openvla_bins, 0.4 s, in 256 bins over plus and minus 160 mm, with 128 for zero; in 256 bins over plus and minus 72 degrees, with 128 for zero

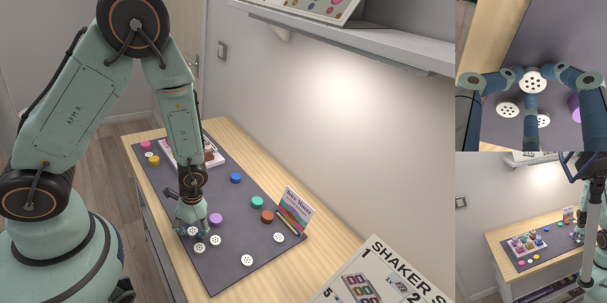R -115 246 759, -10 79 60, 85 -25 47, 28, tips 0 -18 146, 18 10 146, -23 13 147. Base. Camera 685, 10 -79 -60

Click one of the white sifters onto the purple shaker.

128 123 124 128 128 128 23 128 128 128 128 128 128 128 128 128 128 128 128
